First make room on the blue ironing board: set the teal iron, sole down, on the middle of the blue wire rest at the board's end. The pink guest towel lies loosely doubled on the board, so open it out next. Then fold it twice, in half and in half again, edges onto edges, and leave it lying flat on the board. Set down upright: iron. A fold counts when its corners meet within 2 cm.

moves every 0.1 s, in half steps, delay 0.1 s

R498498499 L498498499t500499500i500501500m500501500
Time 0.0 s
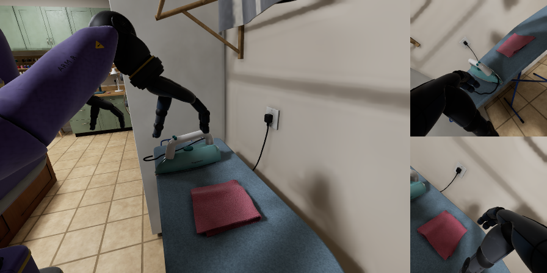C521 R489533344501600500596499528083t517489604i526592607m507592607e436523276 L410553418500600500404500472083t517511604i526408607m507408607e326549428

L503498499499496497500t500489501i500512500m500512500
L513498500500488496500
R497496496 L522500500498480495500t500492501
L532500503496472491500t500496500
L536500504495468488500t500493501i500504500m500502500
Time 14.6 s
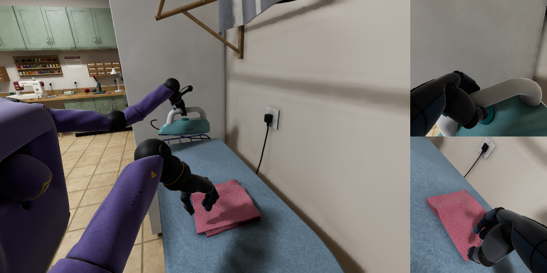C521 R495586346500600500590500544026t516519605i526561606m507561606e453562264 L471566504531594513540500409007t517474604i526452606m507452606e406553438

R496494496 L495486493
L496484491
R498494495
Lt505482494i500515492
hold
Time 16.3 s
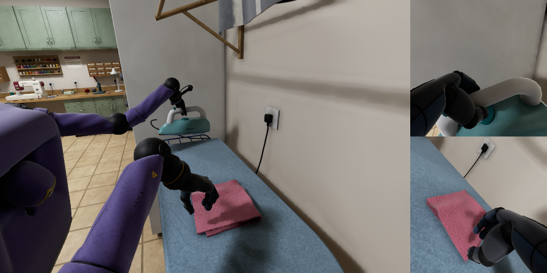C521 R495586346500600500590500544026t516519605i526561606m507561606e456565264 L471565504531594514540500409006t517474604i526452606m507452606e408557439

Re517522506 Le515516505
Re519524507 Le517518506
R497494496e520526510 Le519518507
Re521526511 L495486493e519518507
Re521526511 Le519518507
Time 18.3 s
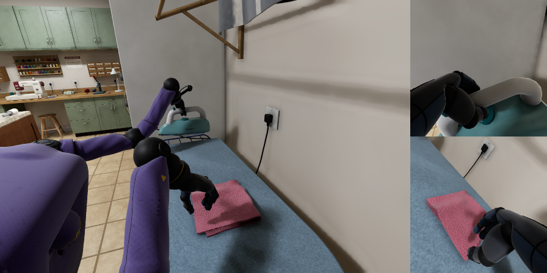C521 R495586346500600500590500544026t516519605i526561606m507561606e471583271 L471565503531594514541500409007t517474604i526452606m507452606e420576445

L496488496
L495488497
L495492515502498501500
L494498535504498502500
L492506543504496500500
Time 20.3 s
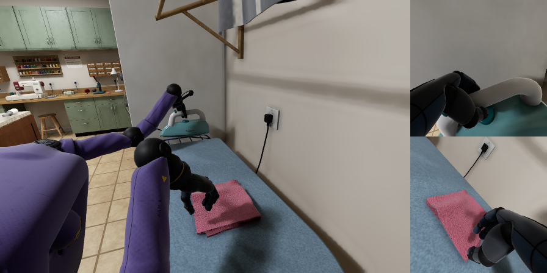C521 R495586346500600500590500544026t516519605i526561606m507561606e471583271 L470572516529594517543503410006t517474604i526452606m507452606e417575449

L497498492
L496498494
L495498493
L494498495
L496498496
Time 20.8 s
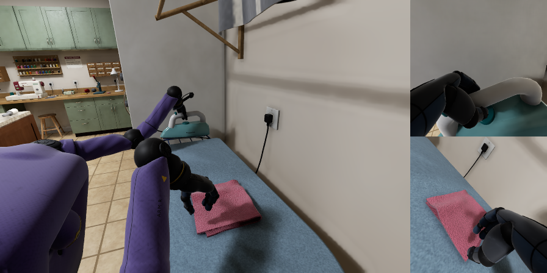C521 R495586346500600500590500544026t516519605i526561606m507561606e471583271 L471575516529594517543503410006t517474604i526452606m507452606e417578449

L496498496
L496498496
L496498496
L496498496
L496498496
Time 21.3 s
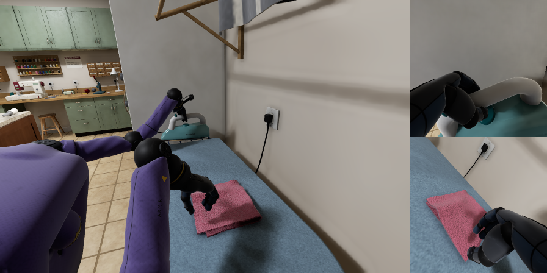C521 R495586346500600500590500544026t516519605i526561606m507561606e471583271 L471578516529594517543503410006t517474604i526452606m507452606e417581449

L496500496
L496498496
L496498496
L498500495
L498502495
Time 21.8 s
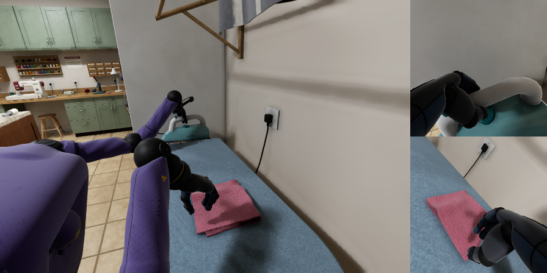C521 R495586345500600500590500544026t516519605i526561606m507561606e471583271 L470580516530594517543503410006t517474604i526452606m507452606e416583449

L497506496
L499508497
L499510497t504483495i500512495m500511493
L497486496500500500500i500509496
Lt502484495i500510496m500504500
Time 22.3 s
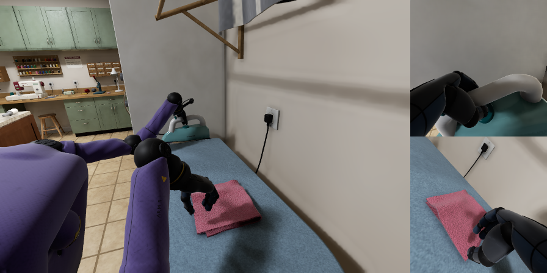C521 R495586345500600500590500544026t516519605i526561606m507561606e471583271 L470583515530594517543503410000t519470603i526458603m507458603e416585448

hold
Lm500507498
Li500512494m500508496
hold
L496488496
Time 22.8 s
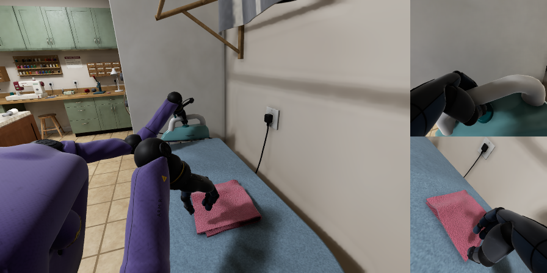C521 R495586346500600500590500544026t516519605i526561606m507561606e471583271 L470582516530594517543503410000t518468603i526457605m507457605e416584448

L497492496
L497494496i500511495m500509495
L496494496
L496494496
hold
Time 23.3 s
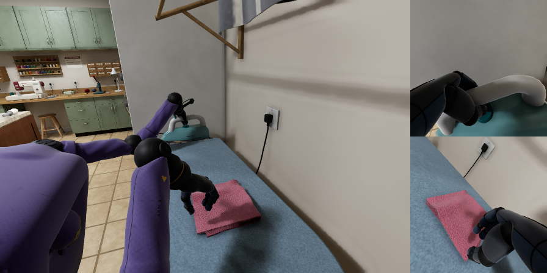C521 R495586346500600500590500544026t516519605i526561606m507561606e471583271 L470582516530594517543503410000t517468603i526458605m507458605e416585448

hold
Li500509495m500509494
Le496496504
L497490496e486492515
Le479490523
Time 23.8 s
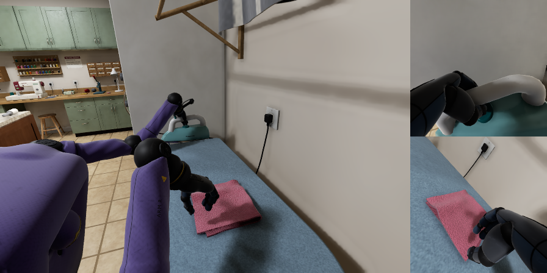C521 R495586345500600500590500544026t516519605i526561606m507561606e471583271 L470583516530594517543503410000t517468604i526459604m507459604e416585449

L496490496t503486495i500508496m500510493e478486522
Le476482526
L495490497500500500500e478482522
Le486482515
Li500507497e484482514
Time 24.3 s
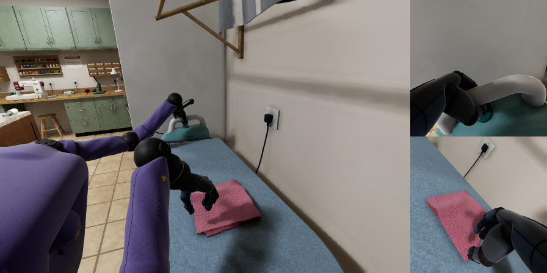C521 R495586346500600500590500544026t516519605i526561606m507561606e471583271 L471583516530594518543504410000t517468603i526459604m507459604e410583455

L496490496e486480515
L496490496m500511492e486478515
Le487476513
L496490496499500502500e487476509
Li500506498e489474508
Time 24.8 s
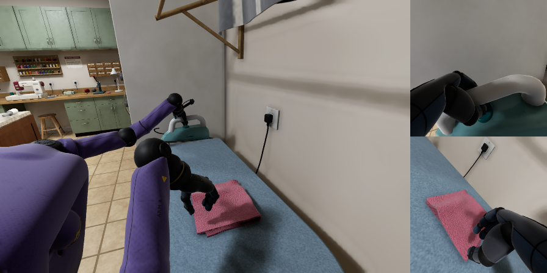C521 R495586346500600500590500544026t516519605i526561606m507561606e471583271 L470583516530594518543504410000t517468603i526459604m507459604e404579460

L497492496e487474507
Le489478508
Lm500512491e493476505
Le490470506
L496492496e491472504
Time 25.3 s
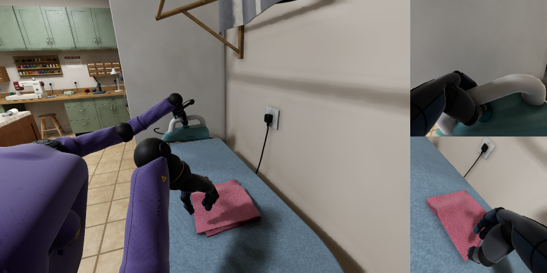C521 R495586346500600500590500544026t516519605i526561606m507561606e471583271 L471583515529594518543504410000t517468603i526459604m507459604e400573463

L496492496498502499500e492476503
Le495476502
L497492496e496474500
L497492496e498474499
Le499476497
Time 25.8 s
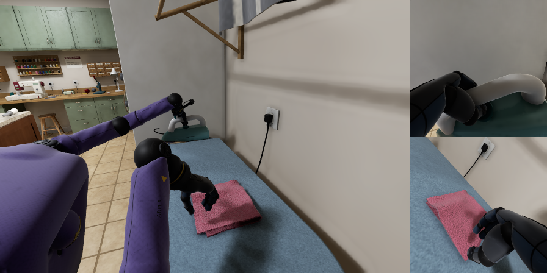C521 R495586345500600500590500544026t516519605i526561606m507561606e471583271 L470583515530594518543503410000t517468603i526460604m507460604e396567466

L497492496e502476496
Le500474496
L497502496t502491497i500503499m500508495e504476497
L498504499t500498500i500501500m500502499
L498502499t500502500i500498500m500498500
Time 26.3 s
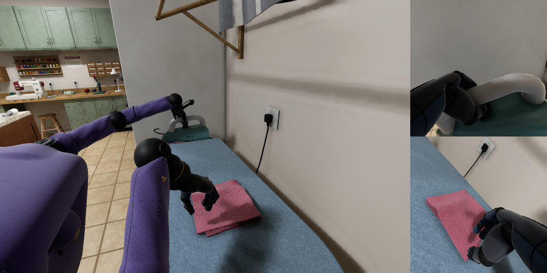C521 R495586345500600500590500544026t516519605i526561606m507561606e471583271 L470583515530594518543504410000t517468604i526461603m507461603e394560466

L496502500t500503500i500495500m500495500
L496504500499498502500t500506500i500490501m500490501
Lt500522501i500476502m500473502
Lt501528500i500477503m500472502
Lt501523500i500478502m500473501
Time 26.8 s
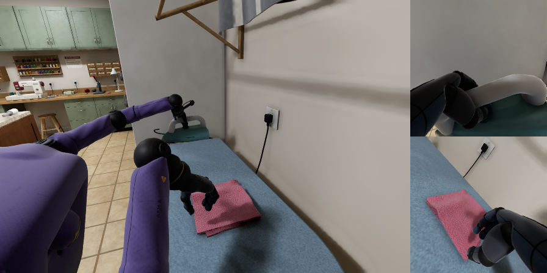C521 R495586345500600500590500544026t516519605i526561606m507561606e471583271 L471583515530594518543504410010t517477604i526452604m507452604e394560466

L496498498t500505500i500489501m500483500
L491478491t500495501m500494501
L486458488m500500501e495482497
L480440486t500496500e493468496
L476430481499502502500e493472496
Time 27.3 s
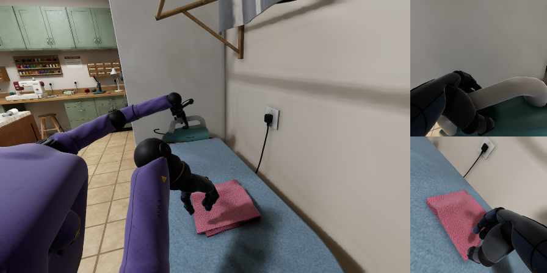C521 R495586345500600500590500544026t516519605i526561606m507561606e471583271 L469580515530594518543504410049t517492606i526428606m507428606e393558466

L476432472501510503500e486482502
L478446464501518503500e479484507
L483468458502526505500
L484484452504534506500
L486492451504536506500
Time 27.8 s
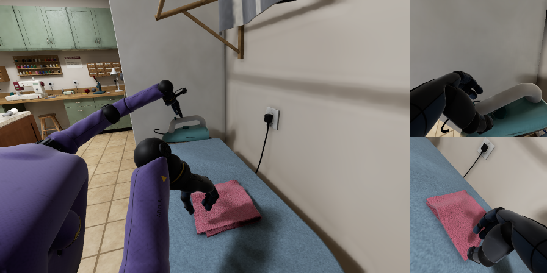C521 R495586345500600500590500544026t516519605i526561606m507561606e471583271 L464566507529594515531505405046t517490605i526429606m507429606e386553468

L487490449504536506500
L487490449503534508500
L489490450503534508500
L488492452501536507500
L487492449502536505500
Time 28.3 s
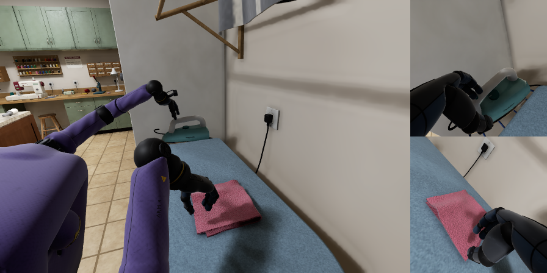C521 R495586345500600500590500544026t516519605i526561606m507561606e471583271 L461564494527596509498510401046t517491605i526429606m507429606e377555471

L490492448504534506500
L495496442504534506500
L503502430501536507500e500496500
L511508419503536508500e511494496
L519514407504534506500e525496495
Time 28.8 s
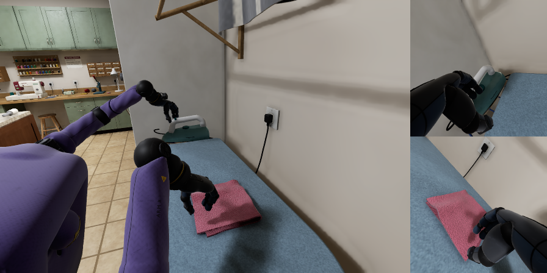C521 R495586345500600500590500544026t516519605i526561606m507561606e471583271 L460564479522597503465511407046t517491605i526429606m507429606e373556473

L526520403502532505500e535496493
L528518402501534507500
L527516402504534506500
L524518402504532506500
L527520402502532505500
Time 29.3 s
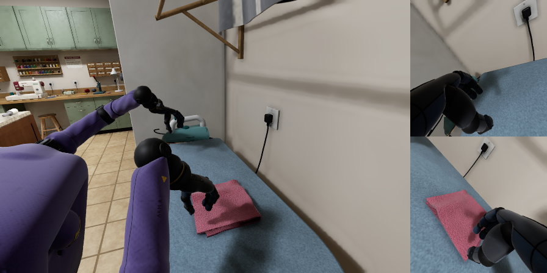C521 R495586345500600500590500544026t516519605i526561606m507561606e471583271 L467569453516599500436510424046t517491605i526429606m507429606e380555470

L528520402501534507500
L527520402503534508500
L527518402504534506500
L527518402502534505500e554492467
L526520403502532505500
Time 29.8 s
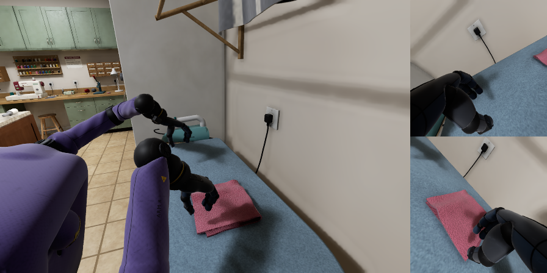C521 R495586345500600500590500544026t516519605i526561606m507561606e471583271 L475576426509600498415507448046t517491605i526429606m507429606e395554464

L526520403502532505500
L528520402504534506500
L528518404504534506500
L526518408502532505500e554504451
L521516417500528504500e546504453
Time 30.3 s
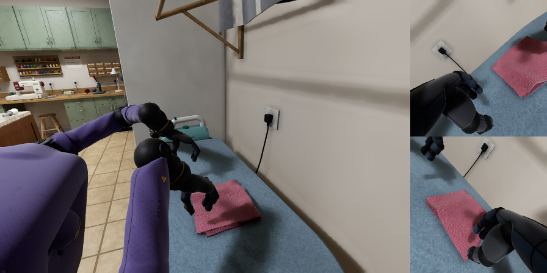C521 R495586345500600500590500544026t516519605i526561606m507561606e471583271 L482582399502600499403502477046t517491605i526429606m507429606e410554453

L516510436501520503500e535504461
L509506460502514501500e522502473
L503502481e511502487
Le504504497
hold
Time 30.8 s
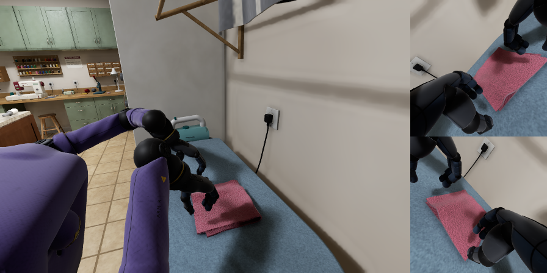C521 R495586345500600500590500544026t516519605i526561606m507561606e471583271 L487585385500600501400500494046t517491605i526429606m507429606e418554445

hold
L498498499
hold
E495488
E484461
E470429
E460405
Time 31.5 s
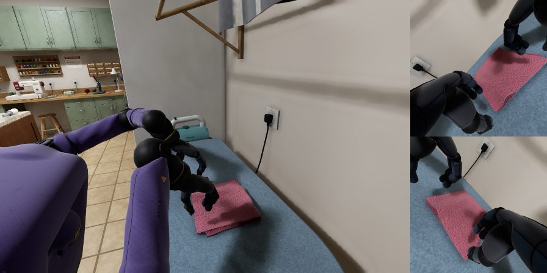C521 R495586345500600500590500544026t516519605i526561606m507561606e471583271 L487585385500600500400500494046t517491605i526429606m507429606e418554444

E457398
E463413
E476444
hold
hold
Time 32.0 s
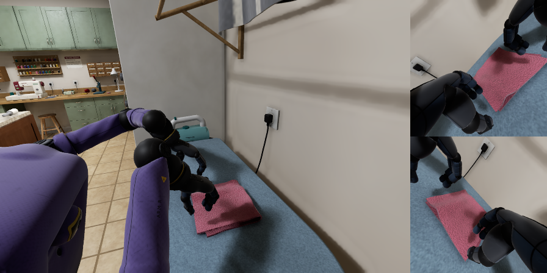C521 R495586345500600500590500544026t516519605i526561606m507561606e471583271 L487585385500600500400500494046t517491605i526429606m507429606e418554444

hold
hold
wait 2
R498502500
R499528498501500496500
R497554497503500495500
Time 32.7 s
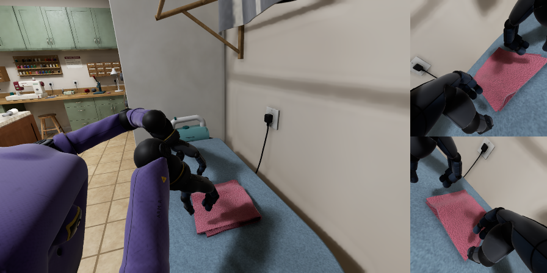C521 R495586345500600500590500544026t516519605i526561606m507561606e471584271 L487585385500600500400500494046t517491605i526429606m507429606e418554444

R497562497503500495500
R499552498503500495500
R498530500
hold
hold
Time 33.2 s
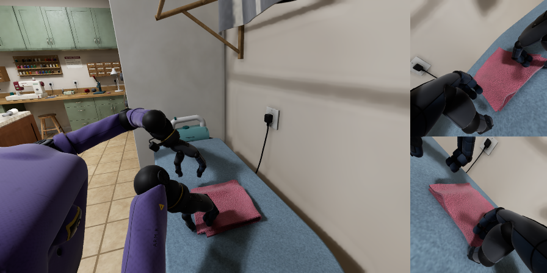C521 R495599345505600503590494544026t516519605i526561606m507561606e469593267 L487585384500600500400500494046t517491605i526429606m507429606e418554445

R498504500
Ri500501501m500501501
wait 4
R497506497500498498500i500502501m500502501
R497506497504498491500
R496504499504500491500
